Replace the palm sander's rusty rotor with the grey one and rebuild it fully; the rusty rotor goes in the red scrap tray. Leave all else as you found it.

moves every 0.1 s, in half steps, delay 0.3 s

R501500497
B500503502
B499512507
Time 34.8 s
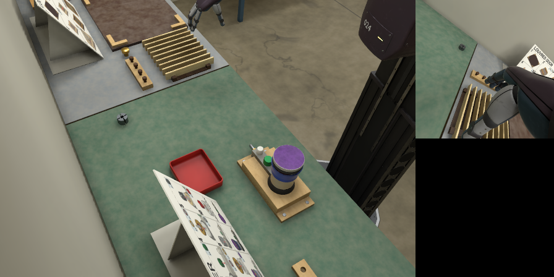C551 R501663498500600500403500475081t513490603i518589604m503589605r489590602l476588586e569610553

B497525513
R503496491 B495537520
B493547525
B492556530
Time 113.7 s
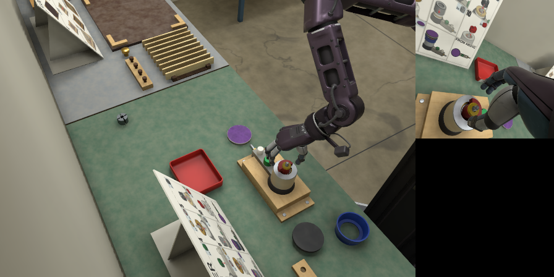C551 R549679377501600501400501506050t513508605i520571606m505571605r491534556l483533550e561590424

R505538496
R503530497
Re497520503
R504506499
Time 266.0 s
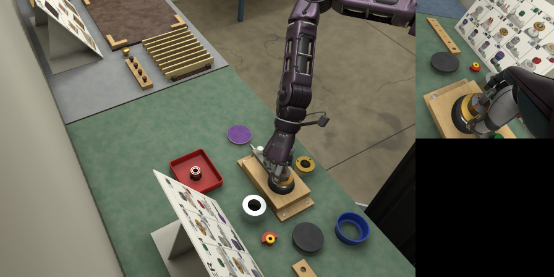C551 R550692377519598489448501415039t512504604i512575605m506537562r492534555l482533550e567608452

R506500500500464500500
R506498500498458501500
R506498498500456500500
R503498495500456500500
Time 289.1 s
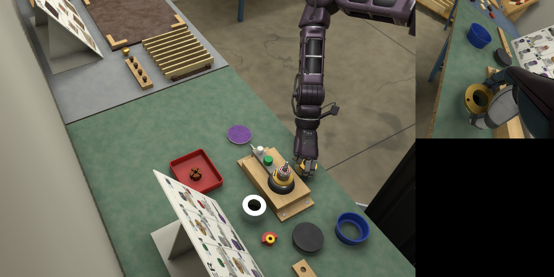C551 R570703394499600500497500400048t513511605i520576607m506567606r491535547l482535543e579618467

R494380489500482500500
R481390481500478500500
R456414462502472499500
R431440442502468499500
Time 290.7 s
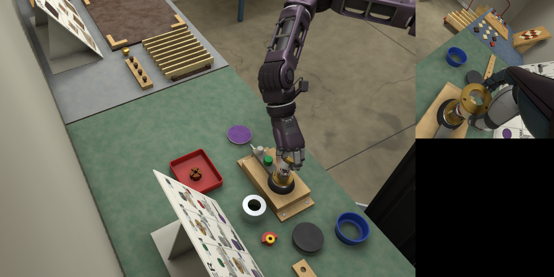C551 R549674377499600501535501406050t514510605i520576607m506568607r491535547l482535543e567608453

R499490496508500472500i500498500m500484495
R502490499507502475500
R508490504506502479500m500483495
R523494518504506486500
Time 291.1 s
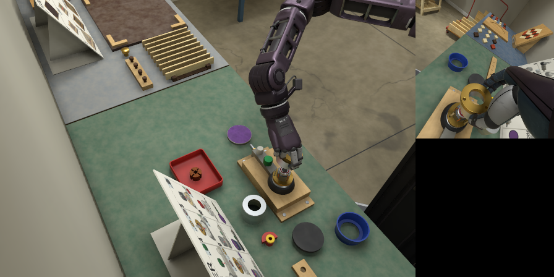C551 R549673377513599504535499406047t513511605i519573607m505569606r491536547l482535543e566609450

R541496531502510493500
R556498543501516497500
R564496549500516500500e540490573
R566500548500518500500
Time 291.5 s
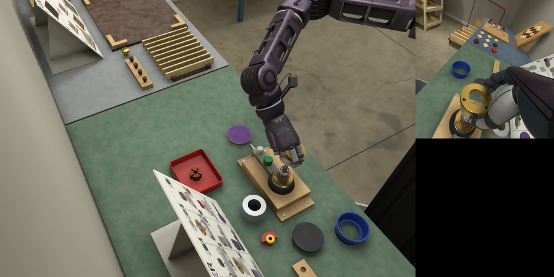C551 R551671379525597507533498406047t513511605i520573607m505568606r491536547l482535543e565610448

R563508547500518500500
R555528541500516500500
R545546534500512500500
R530564522
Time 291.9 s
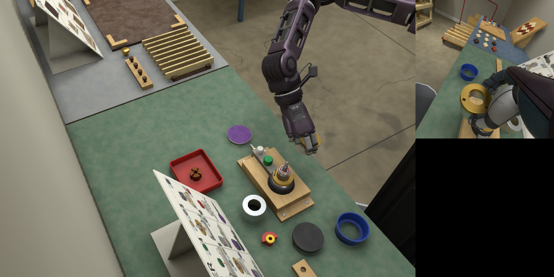C551 R563672388526597504522498402047t513511605i520573607m505568606r491536547l482535543e572609461

R516572510
R507578502
R501580497
R501578497e481528473
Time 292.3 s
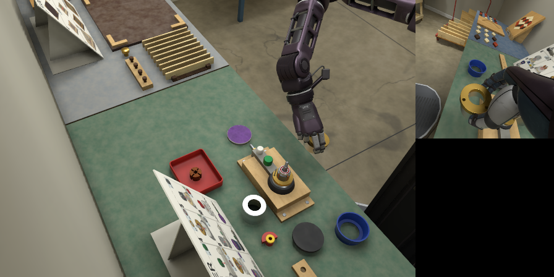C551 R570681394526597502515498401047t513511605i520573607m505568606r491536547l482535543e579611469

R501574497e480524471
R502562499e486528475
R502550499e493526483
R502534499e497520490
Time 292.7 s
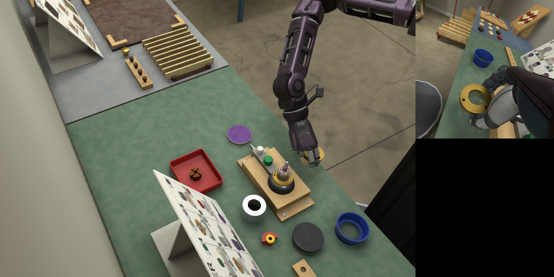C551 R570697394526596502515498401047t513511605i520573607m505568606r491536547l482535543e576617465

R502522499e498514492
R502516499e498510494
R502512499t499519496e499506496
R501508497
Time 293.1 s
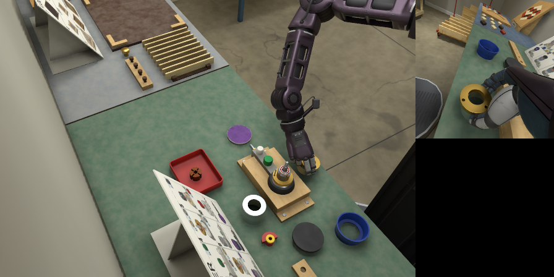C551 R571707394526596502515498401047t513511605i520573607m505568606r491536547l482535543e574622460

hold
hold
hold
R502500499t499510499m500492498
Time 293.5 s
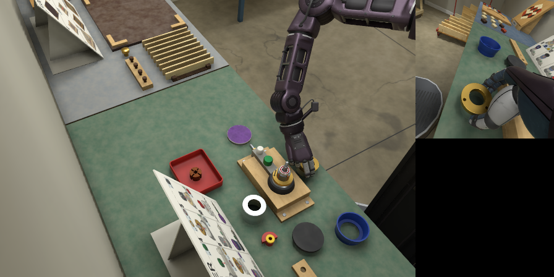C551 R570709394526597502515498401047t513511605i520573607m505568606r491536547l482535543e573623460

Rt500500501m500499500
Rt500498500i500502500m500502500
Rt500496500i500505501m500504500
Rt500489499i500510499m500512499r500500501l500500501
Ri500509499r500500503l501498502
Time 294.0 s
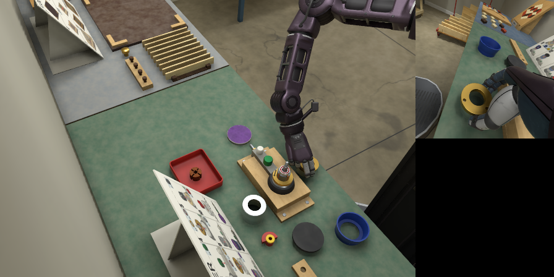C551 R570709394526597502515498401050t512508605i520573607m505569606r491536547l482535543e573623460

Rt500493500i500505499m500507500r500499504l500499504
Rt500498500i500499499m500501500r500498506l500499503
R504498499502506506500m501500500
R508496499502518514500l500500501
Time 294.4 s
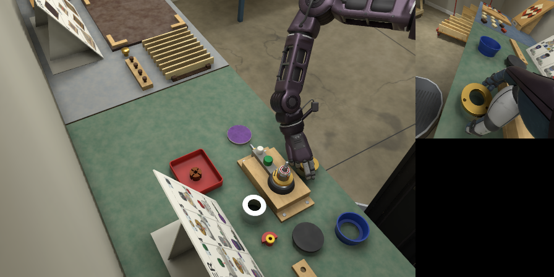C551 R570709394526597502515498401070t512499604i520583606m505580605r491536549l482533544e573623460

R512494498502526520500r500500502l500500501
R512494498502526520500l500500501e511480520
R510494497501520516500l500500501e506484511
R508496498500518515500l501500501e506488511
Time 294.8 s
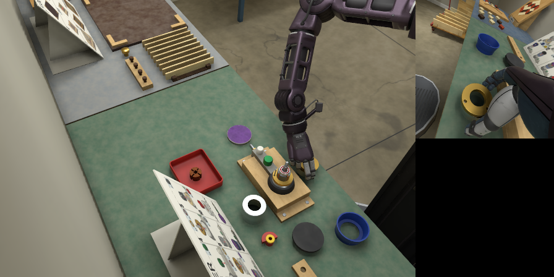C551 R571708394521598502508500400070t512498604i520580606m506580605r491534554l482533547e574622461

R510494497500518515500l501500501e514500519
R513496496500520515500l500500501e531524532
R513494496501522516500l500500501e542536539
R506496500500518515500l500500501
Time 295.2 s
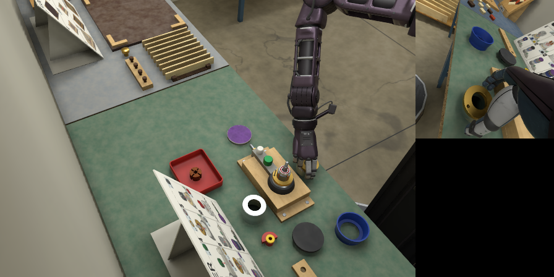C551 R572708394510600500494501400070t512498604i520580606m506581605r491534555l482533548e575618463

hold
R499500498499504504500
hold
R501500497
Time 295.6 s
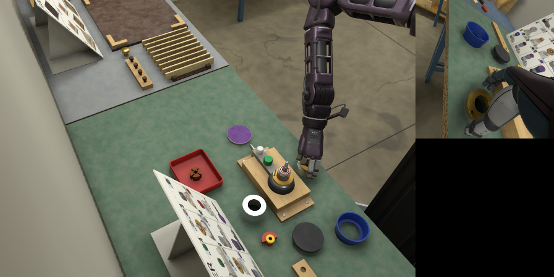C551 R573707394500600500482500402070t512498604i520581606m506581605r491534555l482533550e582623470

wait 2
R500500500
Rt500506500i500496500m500495500
hold
R499500498t500505500i500496500m500495500
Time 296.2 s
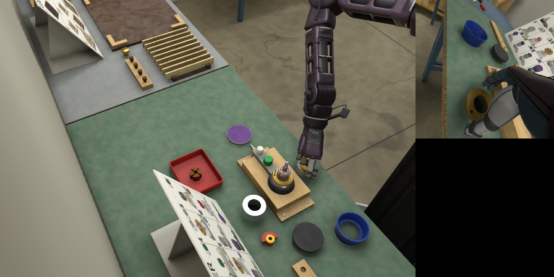C551 R573707394500600500481500402070t512498604i520581606m506581605r491534555l482533550e582623470

Rt500505500i500496500m500495500
Rt500505500i500496500m500495500
Rt500505500i500496500m500495500
Rt500505500i500496500m500495500
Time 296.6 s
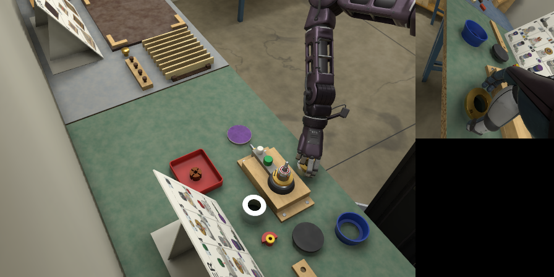C551 R573707394500600500481500402060t512504604i520577605m506576605r491534555l482533550e582623470

Rt500505500i500496500m500495500
Rt500499500i500496500m499500500
Rt500503500i501500500m500499500
Rt501508500i500498500m500497499r500500499l501500499
Rt501514499i500496500m500494499r500500497l501500498
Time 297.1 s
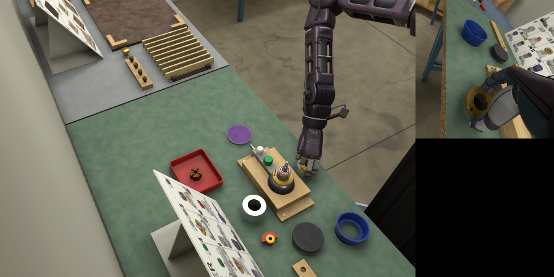C551 R573707394500600500481500402050t512508604i520571605m506570605r491534555l482533550e582623470

Ri499495500
Rt500513499i499494500m500493499l501500498
R501498497r500500498l500500498
Rr500500498
R502492499r500500498l500500498
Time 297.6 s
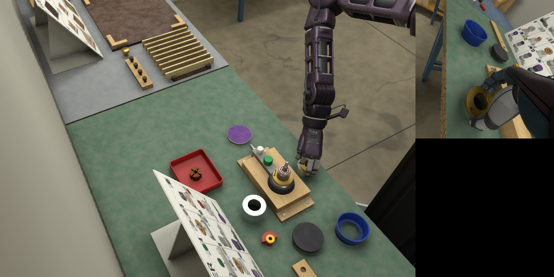C551 R573707394500600500481500402048t513510605i520571606m505570605r492534553l483533547e582623470

R500484500
R494476502r500500498l500501498
R485472505
R485476505
